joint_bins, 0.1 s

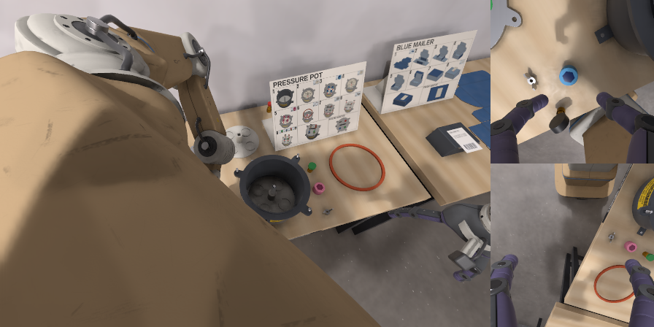R joints 99 4 -107 83 -74 11 80, 398 -93 348, 0 0 -100, 0 100 0, 126, tips 0 -74 146, 0 74 147. L joints 51 47 -124 130 -49 -58 -68, 89 284 151, -1 0 -100, 68 -73 -1, 58, tips 0 38 146, 0 -37 147. Torso joints 731. Base. Head 55 60. Camera 53 56 804, 29 41 -87, 82 -57 0

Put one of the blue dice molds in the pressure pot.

128 128 128 128 128 128 128 255 128 128 128 128 128 128 117 128 130 114 150 131 98 117 128 128 128 128 128 128 128 128 128 128 128 128
